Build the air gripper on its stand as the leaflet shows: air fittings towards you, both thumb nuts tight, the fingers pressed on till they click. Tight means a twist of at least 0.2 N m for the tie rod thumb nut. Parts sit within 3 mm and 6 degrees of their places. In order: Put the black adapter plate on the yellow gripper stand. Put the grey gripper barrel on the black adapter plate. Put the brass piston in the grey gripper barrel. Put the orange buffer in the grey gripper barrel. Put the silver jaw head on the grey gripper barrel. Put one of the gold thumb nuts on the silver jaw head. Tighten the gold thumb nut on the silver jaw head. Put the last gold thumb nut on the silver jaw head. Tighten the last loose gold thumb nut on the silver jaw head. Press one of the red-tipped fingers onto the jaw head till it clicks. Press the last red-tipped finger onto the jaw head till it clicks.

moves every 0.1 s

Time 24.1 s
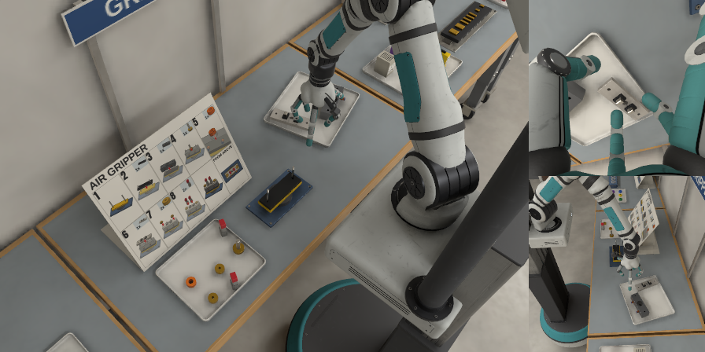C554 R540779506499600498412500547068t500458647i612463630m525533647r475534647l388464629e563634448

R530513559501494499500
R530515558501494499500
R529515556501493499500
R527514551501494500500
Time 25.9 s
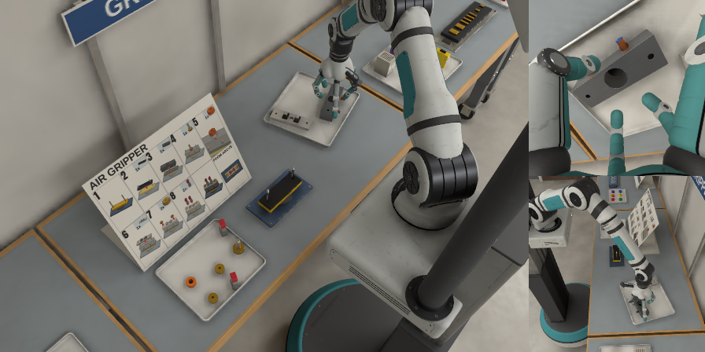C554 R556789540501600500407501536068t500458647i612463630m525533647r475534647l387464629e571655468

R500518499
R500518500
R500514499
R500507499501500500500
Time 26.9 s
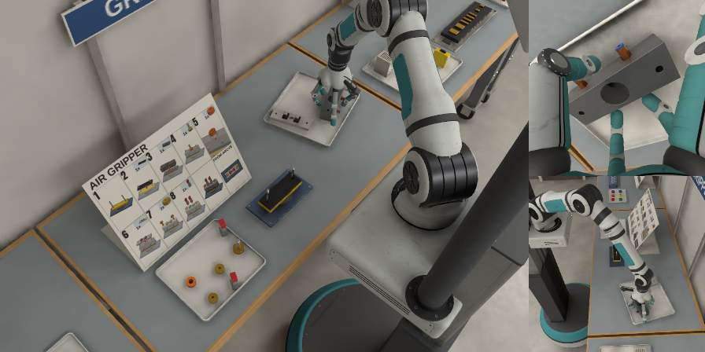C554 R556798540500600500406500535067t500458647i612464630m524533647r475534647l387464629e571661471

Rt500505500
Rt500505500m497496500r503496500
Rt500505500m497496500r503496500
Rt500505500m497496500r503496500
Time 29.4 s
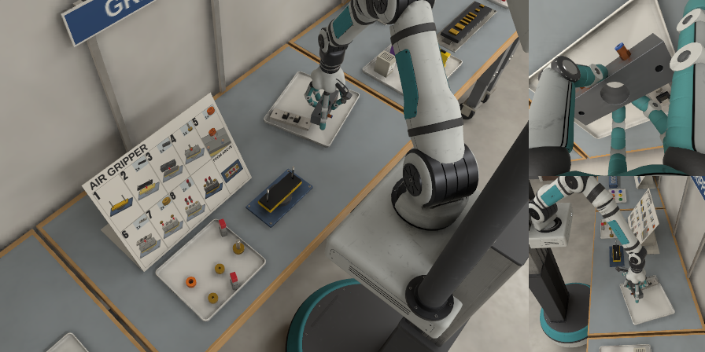C554 R546781519500600501410500543040t500470646i598468642m514523645r486523645l410471645e567642458

R472476442500507500500
R472480441499507500500m500479492r499481493
R472482441499507500500
R472483441499507501500
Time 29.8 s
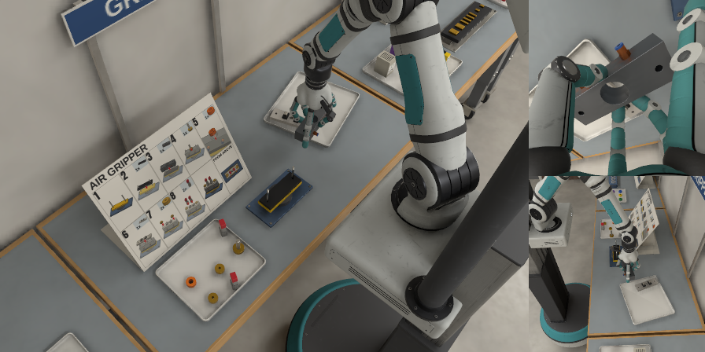C554 R535775497500600501414500551040t500469647i598468642m514523646r486523645l411471645e562629443

R471483440499507501500m501479492r498481493
R471485440499507500500
R471487440499507500500
R471491440499507500500t500526486m502479492r497481493
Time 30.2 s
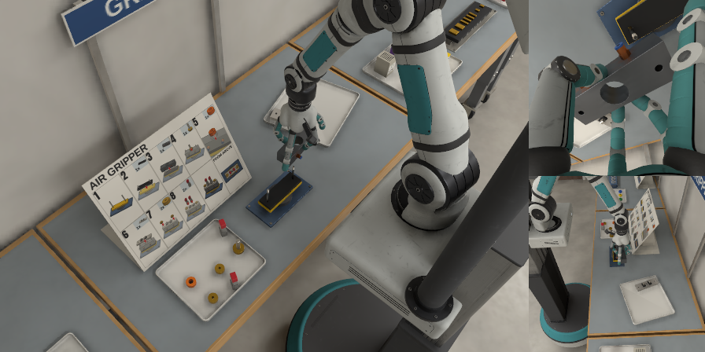C554 R521769468500600501421500561041t500469647i598468642m514523646r485523645l411471645e559622427

R472494442499506501500
R476499450499505501500
R482503461499504500500m503480492r497481493
R490505477499503500500
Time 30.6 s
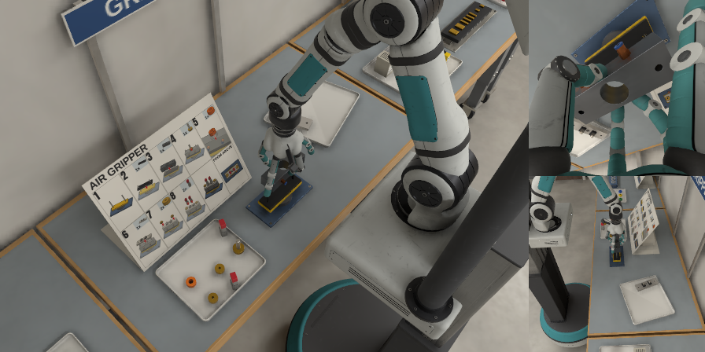C554 R512769449501600501425500567041t500469647i598468642m515522646r485523645l411471645e555619417

R496505491
Rm503480492r496481493
R501499500
hold
hold
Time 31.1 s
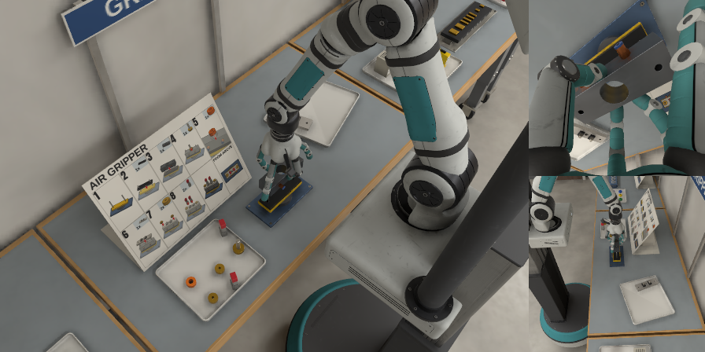C554 R511771448500600500426500567041t500469647i598468642m516522646r484522645l411471645e553620417

hold
R501498501m504480493r496482494
R502498502
hold
hold
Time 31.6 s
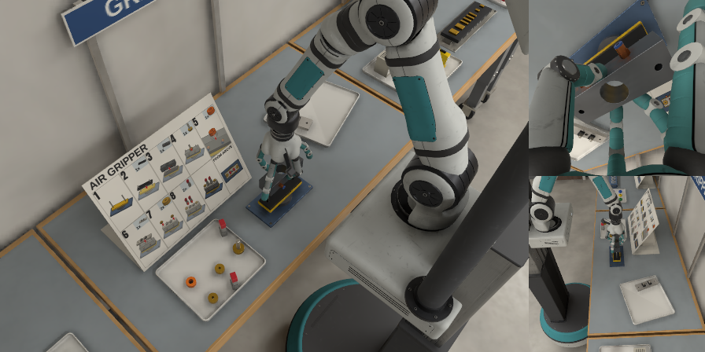C554 R511771448500600500426500567042t500468647i598468642m517522646r483522646l411471645e553620417

hold
R502499500
R502500501501501501500
R502500501
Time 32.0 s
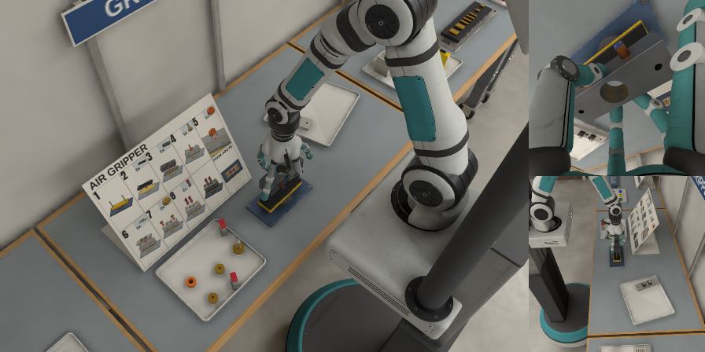C554 R511771448500600501426499568042t500468647i598468642m517522646r483522646l411471645e553620418

R502501501501501500500
R502502500
R501503500
R501503500
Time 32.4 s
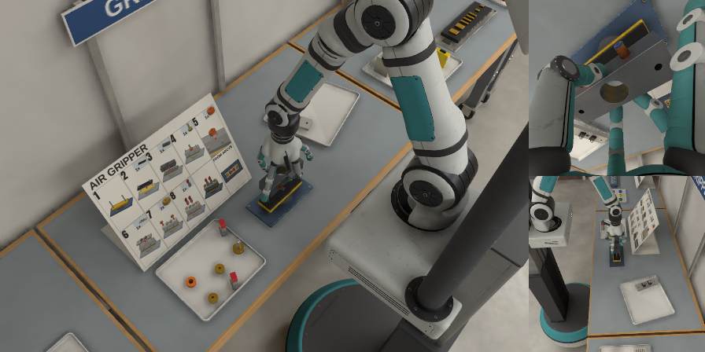C554 R511773448500600501427499568042t500468647i598468642m517522646r483522646l411471645e552621418

R502503500
R502502500
R501502500
R501503500
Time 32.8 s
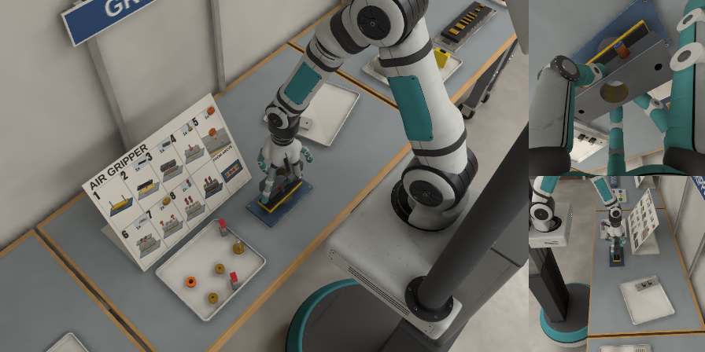C554 R511775448500600501427499568042t500468647i598468642m517522646r483522646l411471645e550622419

R501503500
R502501500
R502501500
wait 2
R502499500
R501498500500500501500
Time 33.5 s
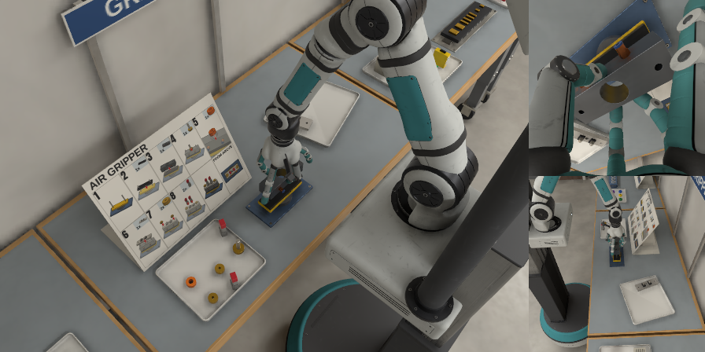C554 R511776448500600501427499568042t500468647i598468642m518522646r483522646l411471645e549623420

R501496500
R501495500t500528485r496482493
R502495500
hold
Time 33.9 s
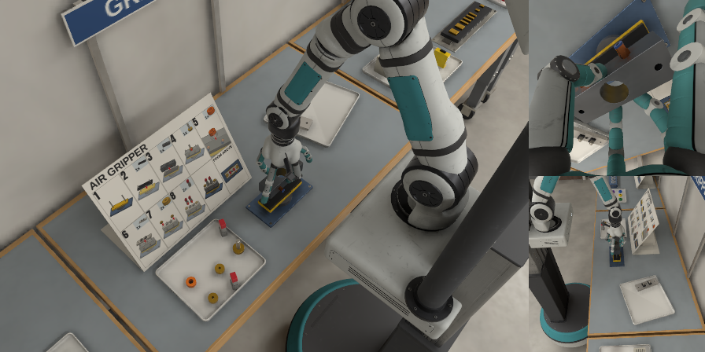C554 R511775448499600502427498568043t500468647i598468641m518522646r482522646l411471645e550622419

hold
hold
R501498500r499482493
R501499500
R501500500
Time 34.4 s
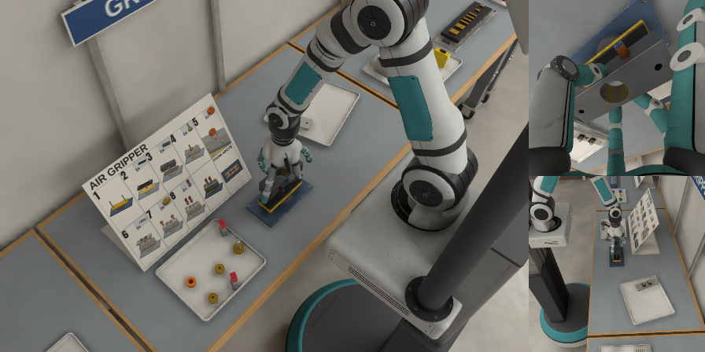C554 R511775448499600502427498568043t500468647i598468641m518522646r481522646l411471645e550622419

R501500500
R501500500
R501501500
hold
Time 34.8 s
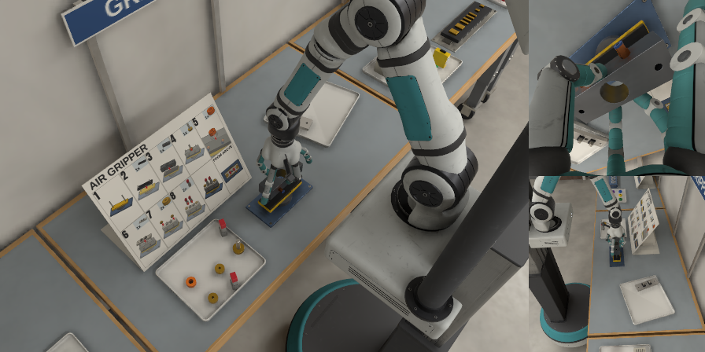C554 R511777448499600502427498568043t500468647i598468641m518522646r481522646l411471645e549623420

R502499500
hold
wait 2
R501505500
R501513500m501481492r500482494
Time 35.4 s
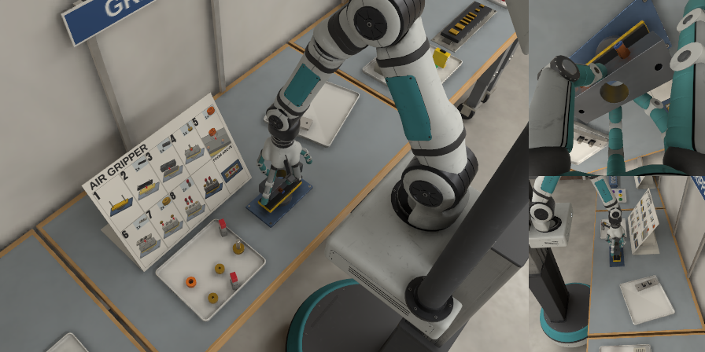C554 R511778448499600502427498568043t500468647i598468641m518522646r481522646l411471645e548623421

R501519500
R501520500
R502514500
R502507500
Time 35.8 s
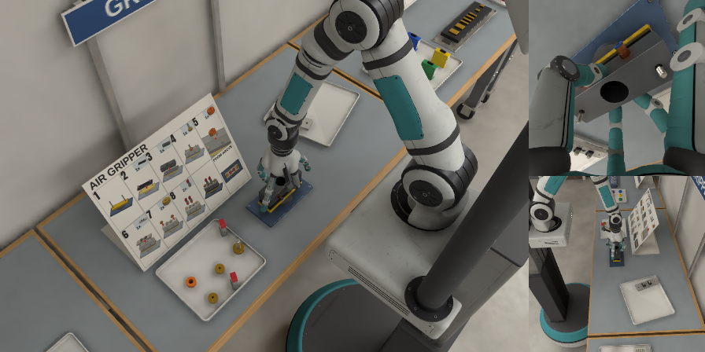C554 R511786448499600501427498568043t500469647i598468641m518522646r481523646l411471645e542629425

R502501500500500500500
hold
hold
Rr501482493
R501499500t500522489i501499499m496487494r504489495
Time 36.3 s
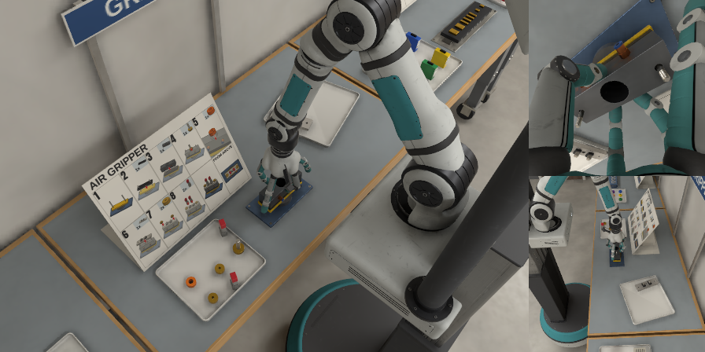C554 R511787448499600502427498568043t500469647i598468641m518522646r481523646l411471645e542629425

Rt500508497i501500500m500495498r500495498
R501499500500499500500t500499500m501500500r499500500
Rm501500500r499500500
R501499500500500500500t500499500m501500500r499500500
R502499500i499500501m501500500r499501500
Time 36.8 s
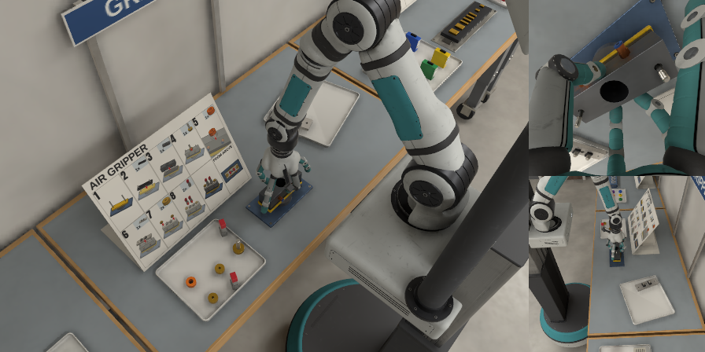C554 R511787448500600502426498568047t500466647i598469641m518524647r481524646l411471645e542629425

Rt500498500i500500501m502502500r497502500
Rt500494499i505498497m506507500r495507500l492498496
R501498500t500493499i508497494m507509499r495508500l487496492
R500493499t500496499i509497493m504507500r497506500l487496492
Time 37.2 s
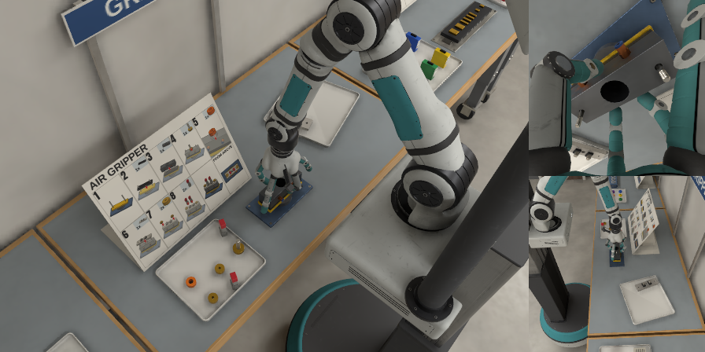C554 R511787448500600502426499568059t500461647i601467639m523529647r477529646l405469642e542629425

R499487496t500499500m501503500r499503500l487496491
R493481486499501500500t500501500i505498496
R485479473r501500500l493498495
R476484460500501500500i504499497l495498496
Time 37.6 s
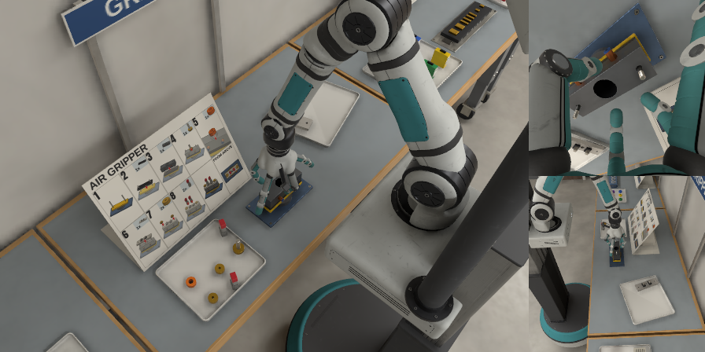C554 R508780442500600501427499568064t500460646i608465634m524532646r476532647l393465634e544625419

R470492450500502500500i505499496l495498496
R467499446499502500500i504499496
R467504445498502500500l497499498
R469507447
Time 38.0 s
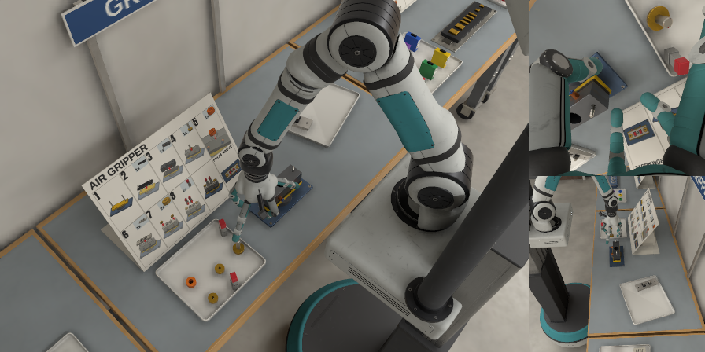C554 R494779420500600501429499570063t500460646i612464630m524532646r477532646l387463629e538625407

R472508451499502501500
R479508463
R486506477
R494503489498500500500
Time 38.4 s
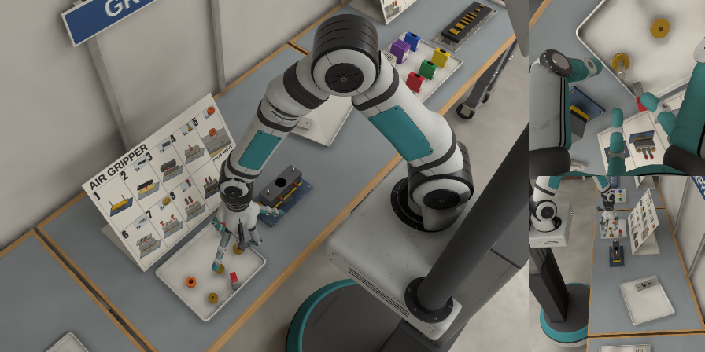C554 R485782405500600501430499572063t500460646i613464629m524532646r477532646l388463630e531629398

hold
hold
hold
R502506501t500501500m499499500r501499500
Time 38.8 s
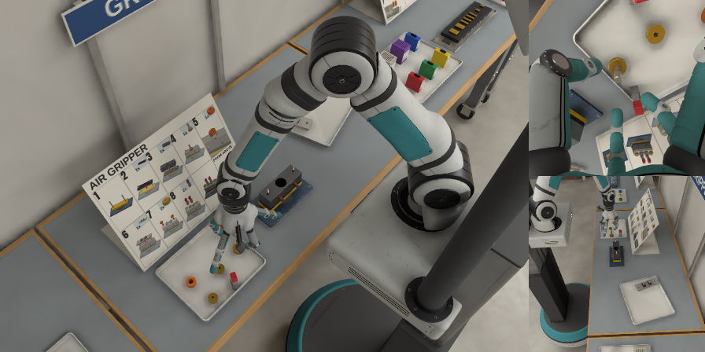C554 R483783403500600500430501572063t500460646i613464629m524532646r477532646l388463630e531630398

R502513501500501501500t500505500m497496500r503496500
R501518501t500508500m495494500r505493500
R501519501t500510500m493492500r506491500
R502515501t500511500m493491500r507490500
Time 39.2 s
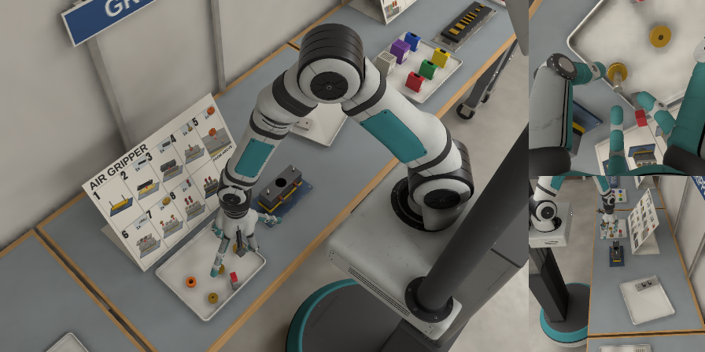C554 R484790403500600500431500572049t500468646i613464629m520527647r481526647l388463630e526634399

R502508500t500502499m499498499r501498499
R502503500t500510496i497501503m495492496r506493496l501501501
R501500500t500501500i500499500m499498500r501499500l499500499
Rt500502501r502498501
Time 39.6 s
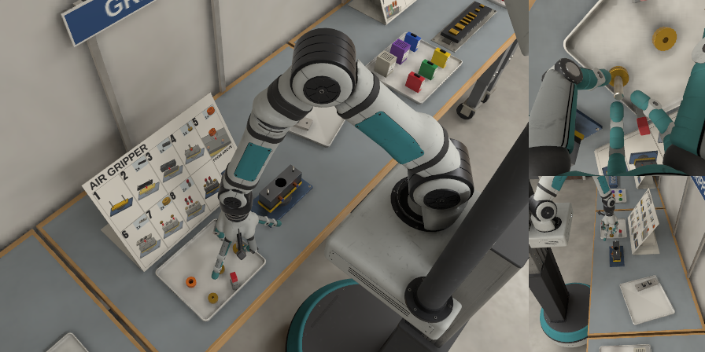C554 R484793403500600500431500572032t500477644i612464630m515520645r486520645l390464632e524636399

Rt500500502i501499499m500500502
Rt500502499m498498499r501498499
Rt500499500m500501500r500500501
Rt500502500m498498500r502498500
Rt500502501m498498501r502497501
Rt500503501r503496500
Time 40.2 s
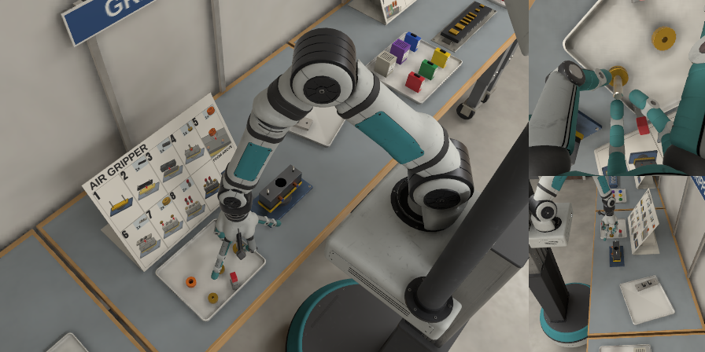C554 R484792403500600500431500572030t500477646i613463629m514519646r487518647l390464631e524636399

Rt500504501m497496500r503496500
Rt500504500m497496500r503495500
Rt500505500m497496500r503495500
Rt500505500m497496500r503495500
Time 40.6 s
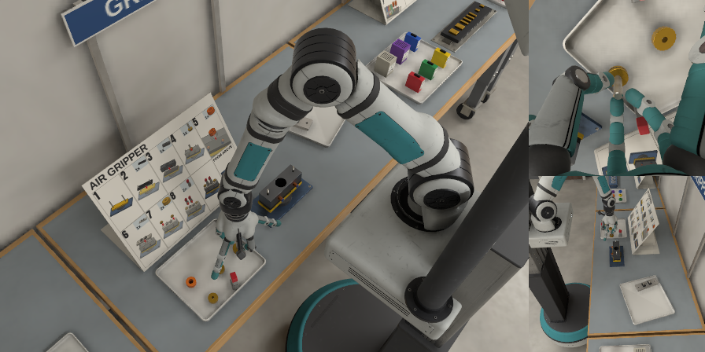C554 R484792403500600500431500572020t500482647i613463629m511515647r490514647l389464631e524636399

Rt500505500m497495500r504495500
Rt500505500m497495500r504495499
Rt500505500m497495500r504495499
Rt500505500m496495500r504494500
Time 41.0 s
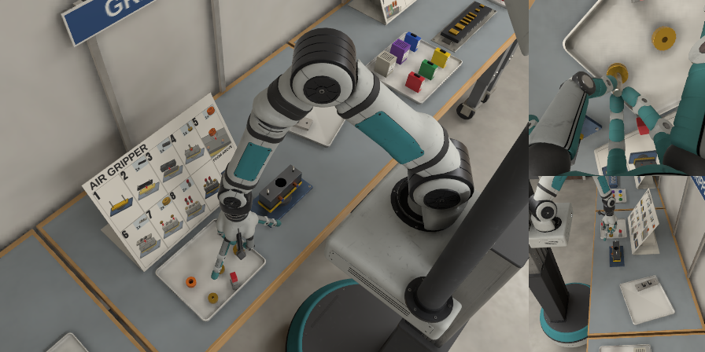C554 R484792403500600500431500572009t500487647i613463629m508511648r493509647l389464631e524636399

Rt500503498m497497498r503497498
Rt500508494i497501502m495493494r505493494l501500500
Rt500513491i494502505m492490491r508490490l504501503
Ri494502505r507491492l506502505
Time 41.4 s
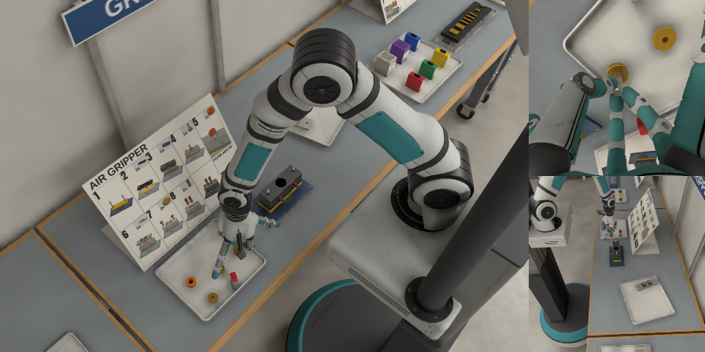C554 R484793403500600500431500572006t500488646i610464632m507510647r494507646l392465634e524636399

Ri494502505r507492494l505502504
Ri494502505l503501502
Ri494503505m495489493r505493495l502501501
Ri494503504m495493495r505495496
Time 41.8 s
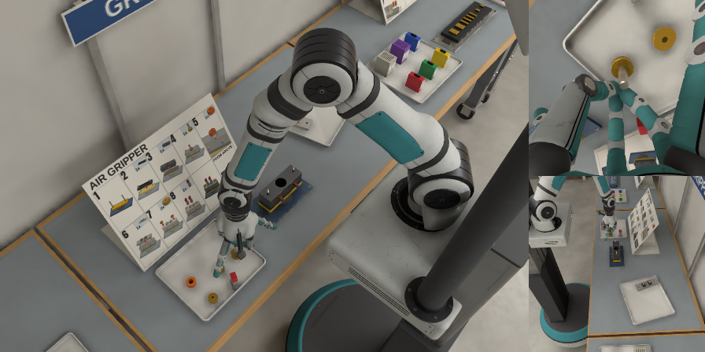C554 R484792403500600500431500572000t500493644i603466637m506506645r496504644l402468641e524636399

Rt500495503i504499497m501503502r499504503l492497494
Rt500499503i511496491m498501502r501501503l484495487
Ri512496490m497500501r503499504
Rt500503501m496497500r504497503
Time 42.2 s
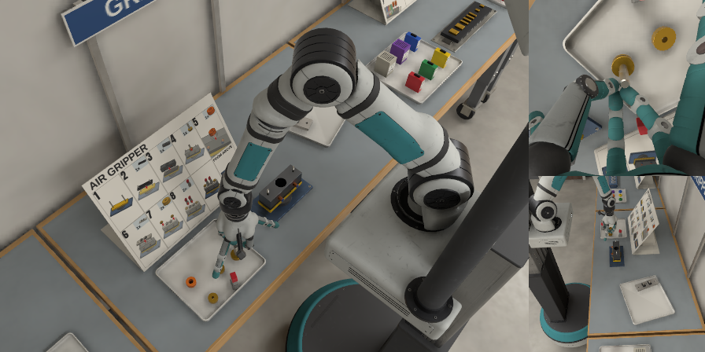C554 R484792403500600500431500572003t500491647i610464632m507508647r494506648l393466635e524636399

Rt500505500m494494502
Rt500503498i501500499m495496499r505495497
Rt500509495i498501503m493493493r509491494l499499499
Rt500510494i496501503m493493493r510490494
